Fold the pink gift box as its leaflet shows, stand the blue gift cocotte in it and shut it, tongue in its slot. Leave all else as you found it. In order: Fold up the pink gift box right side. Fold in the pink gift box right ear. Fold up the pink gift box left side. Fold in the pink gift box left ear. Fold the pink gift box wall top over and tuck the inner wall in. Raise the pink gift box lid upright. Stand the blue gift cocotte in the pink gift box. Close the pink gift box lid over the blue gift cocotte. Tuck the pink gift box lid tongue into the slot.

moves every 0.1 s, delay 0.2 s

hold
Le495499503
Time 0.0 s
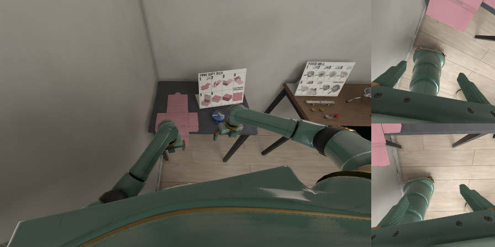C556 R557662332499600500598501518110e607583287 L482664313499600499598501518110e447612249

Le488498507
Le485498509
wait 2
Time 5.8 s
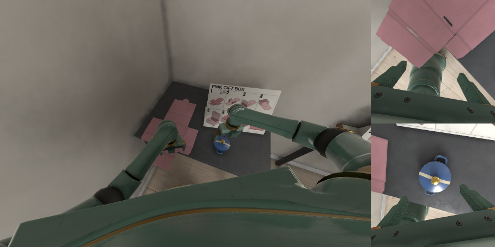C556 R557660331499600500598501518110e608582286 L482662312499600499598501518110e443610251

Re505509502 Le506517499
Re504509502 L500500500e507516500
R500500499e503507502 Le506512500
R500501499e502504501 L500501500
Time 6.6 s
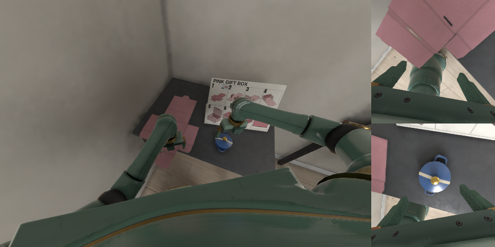C556 R558650330499600500598501518110e611578286 L482652311499600499598501518110e447612249

R476498481501510509500 L488497530506510499500
R478498482501510509491 L489498530506510499493
R479498482501510510500 L489497530507510499500
R479497482500509510491 L489496530507510500492
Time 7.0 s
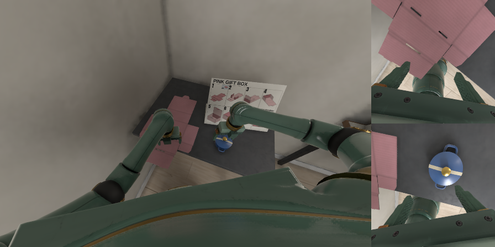C556 R549650324489599502599511507082e612579284 L479652321500600506600500506089e442609255

R477497481500509509500 L489496529506510500500
R476497481501510509491 L488497529506510499493
R476497481501510510500 L488497529507510499500
R476498482501509510490 L489497529507509499493
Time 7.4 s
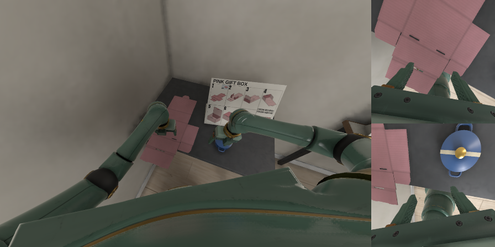C556 R540649316475597505597525492064e614581280 L474650335502599515600500490074e437605263

R476498482501509509500 L490496529507509499500
R477498481500509509491 L490496529506510499493
R477498481500510510500 L489496529506510500500
R478499483501509509500 L490496528506509500500
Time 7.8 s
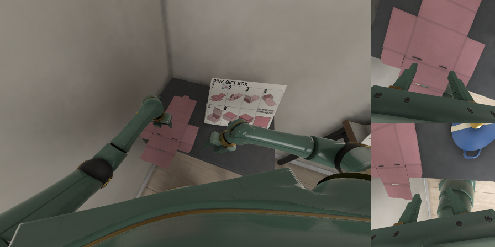C556 R529648308463592511590538479045e614585275 L469649347506597523597500476060e432600269

R487499490501505505500 L494497517504506499500
R496499496 L498499505502502499500
hold
hold
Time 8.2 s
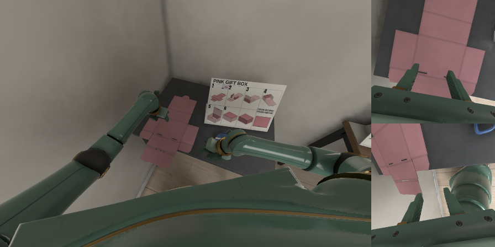C556 R522648302455588516583547470045e613589269 L466648357509595529594501466060e431595275

hold
hold
R500502500 L500501500
R500508500e500510497 L500507500e502509500
R500515499e499520496 L500515500e503519499
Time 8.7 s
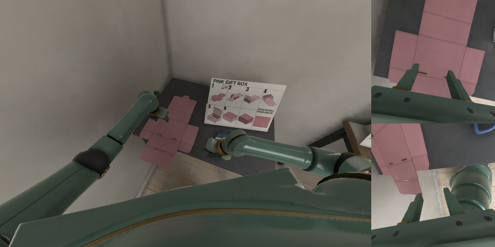C556 R522648302455588516583547470045e613589269 L466648357510595529594501466060e431595275

R500522499e499525495 L500522500e504525499
R500526500e498526495 L500526500e506525498
R500524500e499524497 L500525499e505524498
R500520499e500522498 L500520500e503523499
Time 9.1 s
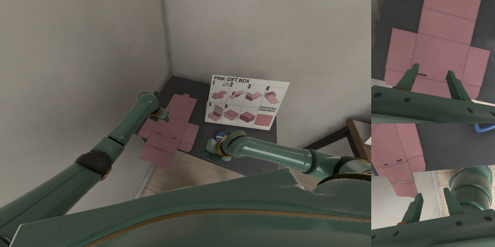C556 R522649301455588516583547471045e612590267 L466649356510595529594501466060e432595273

R500517500e500521499 L500517500e502523500
R499519500e500522499 L500520500e502524500
R499521499e499523498 L500521500e503524499
R500520499e500522498 L500519500e503524499
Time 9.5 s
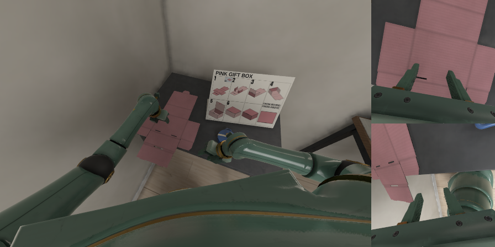C556 R522649300455588516583547471045e612591264 L467650355510595529594501466060e434597271

R500517500e501521499 L500517499e504524499
R500513500e501520500 L500513499e504524499
Re501513499 Le505515499
L500500500
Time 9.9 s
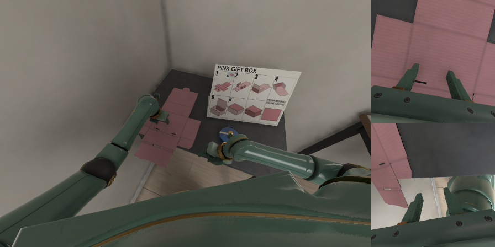C556 R523648298455588516583547471045e613593262 L467649353510595529594501466060e436600269

hold
hold
hold
hold
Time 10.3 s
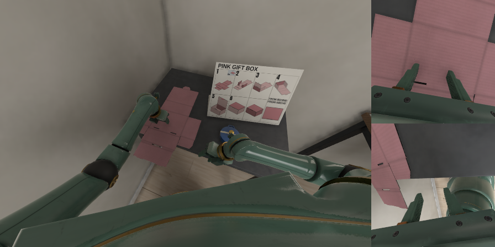C556 R523647298455588516583547471045e613593262 L467647353510595529594501466060e437600269

L500502500
L499503500
L499504500
L500504499
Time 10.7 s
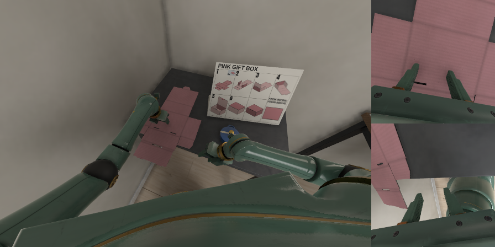C556 R523648297455588516583547471045e613593261 L467648353510595529594501466060e437600269

L500504499
L500503500
L500503500
L501504500
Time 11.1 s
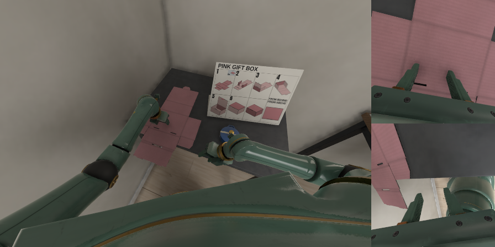C556 R523648297455588516583547471045e613593261 L467650353509595529594501466060e437600268

L500505500
L500504500
L500504500
L500503499
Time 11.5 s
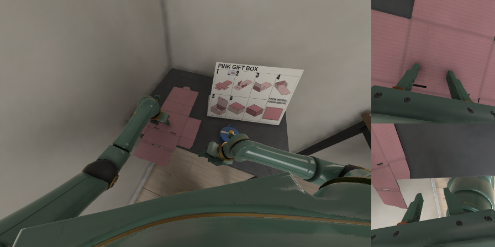C556 R523648297455588516583547471045e613593261 L467652353509595529594501466060e437600268

L499503499
L499504499
L499504500
L500504500
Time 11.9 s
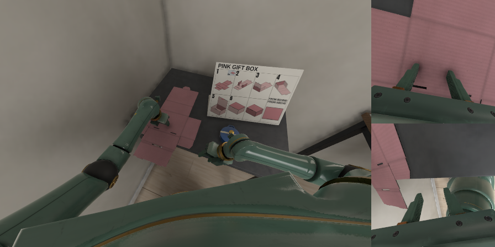C556 R523648297455588516583547471045e613593261 L467653353509595529594501466060e437601268

L500500500
hold
hold
hold
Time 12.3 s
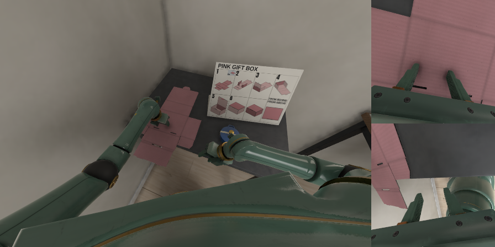C556 R523648297455588516583547471045e613593261 L467654353509595529594501466060e437601268

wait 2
L500501500
L500504500
L501506499
L502506496
L503506493
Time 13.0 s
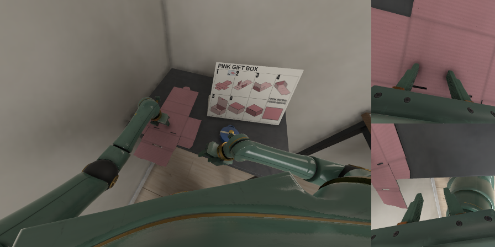C556 R523648298455588516583547471045e613593262 L467654353509595530594501466060e437600269

L504506490
L505507489
L504507489499500501500
L504507489
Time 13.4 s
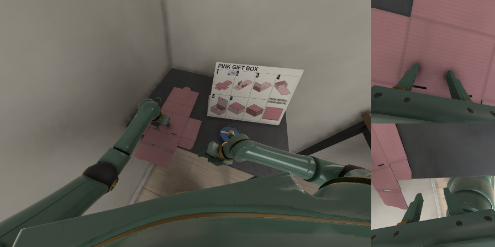C556 R523648298455588516583547471045e613593262 L468654351509595530594501466060e437602266

L504507490
L504507490
L505506489
L504507489
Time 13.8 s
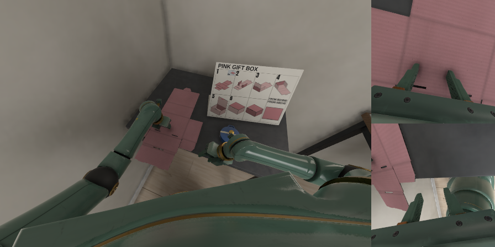C556 R523648298455588516583547471045e613593262 L470654348509595530594502466059e437604264

L504507489
L504507489
L504507489
L504507489
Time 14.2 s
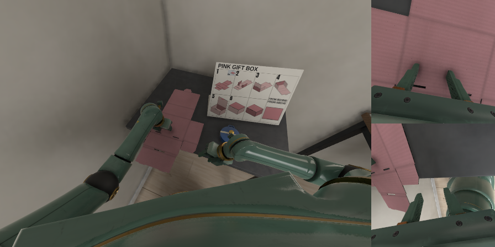C556 R523648298455588516583547471045e613593262 L471654345509595530594502466059e437605262

L504507489
L504506490
hold
hold
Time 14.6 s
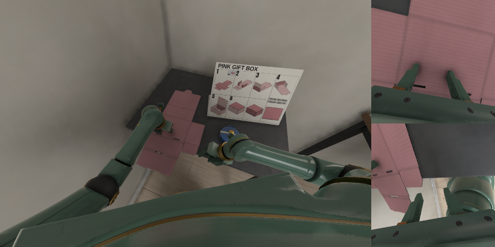C556 R523648298455588516583547471045e613593262 L472654341509595530594502466060e438607259

hold
R495502503501500502500
R489505506501499503500
R488506507501499504500
R488506507501500504500 L501506497
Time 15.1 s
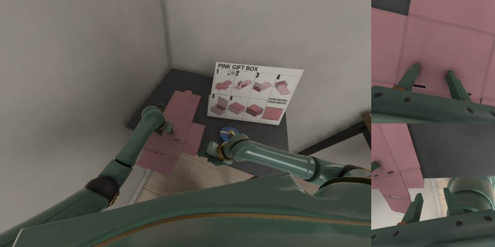C556 R521648298454587517582549471045e611594262 L473654341509595530594502466060e438607258

R488506507501500504500
R488506507502499504500
R489506507502499504500
R488506507501500504500
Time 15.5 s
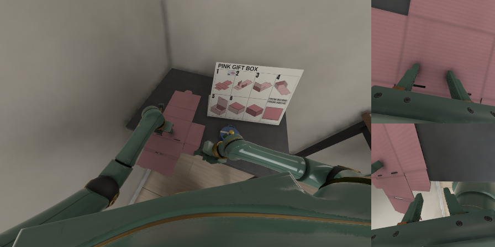C556 R516651301449585517580553472045e608597262 L473654341509595530594502466060e438607258

R489506506501500503500
R490506504
R491506503
R491506503
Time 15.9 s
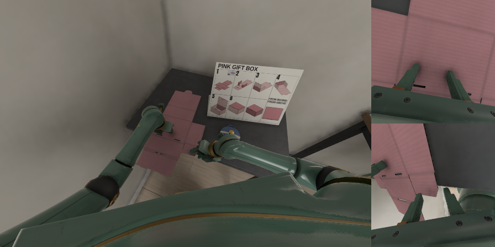C556 R511654304445581518577558474045e605599262 L473654341509595530594502466060e438607258

R494504502
hold
hold
hold
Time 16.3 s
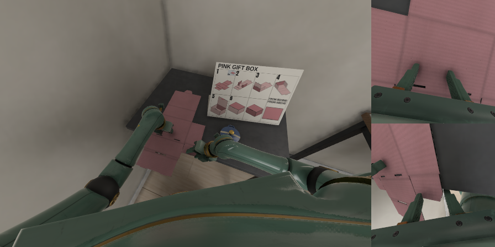C556 R508656305445581519577558474045e601602263 L473654341509595530594502466060e438607258

R502497500
R503495500500500499500
R502494500
R501494500
R500493500
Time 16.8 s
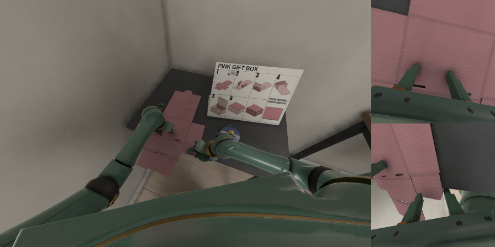C556 R508655305445582519577558474045e602601263 L473654341509595530594502466060e438607258

R500492501
R500492501
R500493501
R500493501
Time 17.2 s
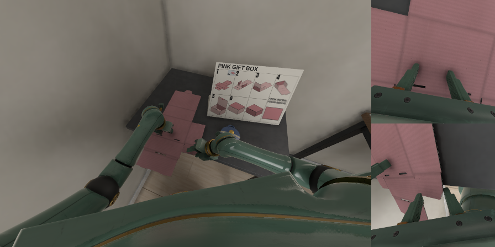C556 R509652305445582519578558474045e602601264 L473654341509595530594502466060e438607258

R500493502
R499493503
R499493505
R499493507
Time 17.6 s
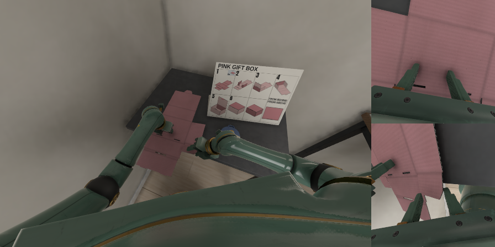C556 R509649306445582518578558474045e603600265 L473654341509595530594502466060e438607258

R499493508
R498493508
R498493508
R497493509
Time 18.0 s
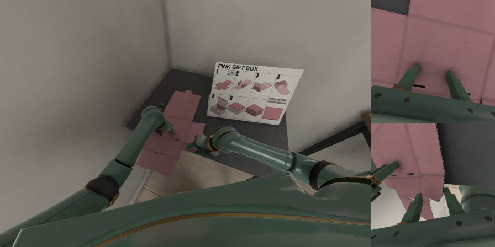C556 R509646308446582518578557474046e602599267 L473654341509595530594502466060e438607258

R497493509
R496494508500500501500
R495494507 L501507497
R495494506
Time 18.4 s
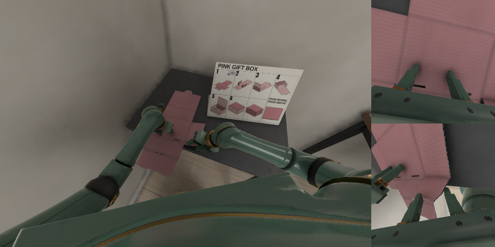C556 R508643311446582518577557474045e602599270 L473654341509595530594502466060e438607258

R495494505
L501506497
R499499501
hold
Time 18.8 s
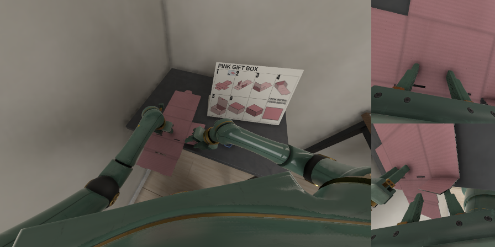C556 R506641313445582518577558474045e600599272 L473654341509595530594502466060e438607258

hold
R503502498
R506505495
R508506493501500500500
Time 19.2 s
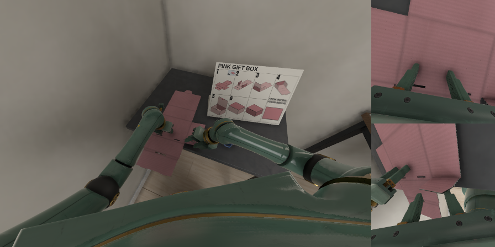C556 R506641313445582518577558474045e600599272 L473654341509595530594502466060e438607258

R509506494
R509507495
R509509498
R509510499
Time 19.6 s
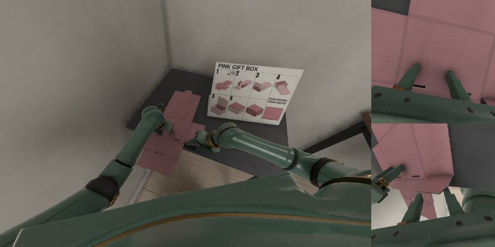C556 R510644310445581519577558474045e604598268 L473654341509595530594502466060e438607258

R509509499
R508509500
L500507498
hold
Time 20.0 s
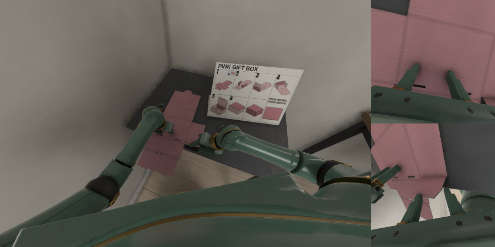C556 R513648310444581519577559475045e607597266 L473654341509595530594502467060e438607258

hold
L500506498
hold
R503499499500500500496 L500504500
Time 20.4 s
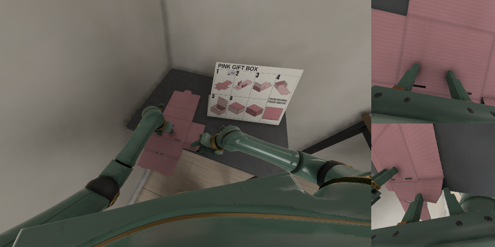C556 R513648310445581519577558474045e606597266 L473654341509595530594502467060e438607258

R507498494 L500499502
R511497491500500500494 L500495505
R512496491 L500491506
R511497491500500500496 L499492509500500500497
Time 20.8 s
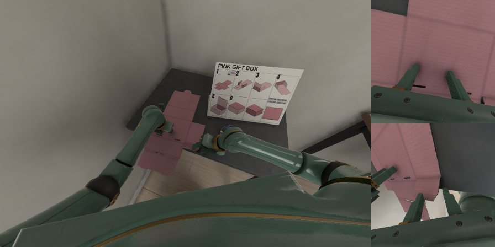C556 R516647307445581519577558474037e609595264 L473653341509595529594502466060e438607259

R511497491 L498496514
R509500491500500500483 L497500517500500500496
R505504491 L497501517
R503507490500500500484 L497500517500501500497
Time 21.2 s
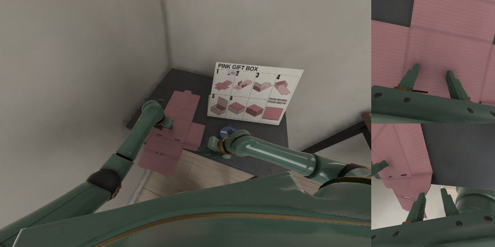C556 R521646304445581519577558474019e613592262 L472651346509595529594502466053e439605263

R502508489 L497499518
R500509491501501500500 L498501516
R500509497503503499500 L500503510
R500509500505505498500 L500505505
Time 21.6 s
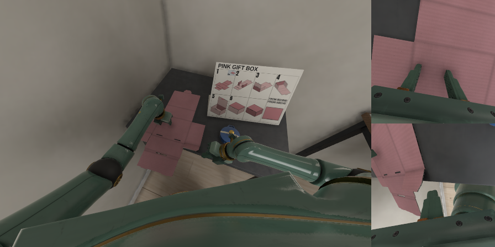C556 R522650299445581520577558474000e615592258 L471652355509596528594502465050e440599271

R500509500506505497500 L500505504
R501509500506505497500 L500505503
R501509500506506498500 L501505504
R501507500504505499500 L500505503
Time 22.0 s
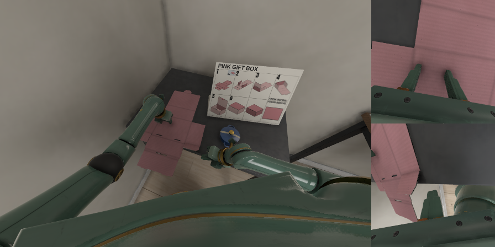C556 R522653300449581529577558474000e613595253 L471654357509595528594502465050e441597273

R501503500502502499500
R500501501 L500506501
hold
hold
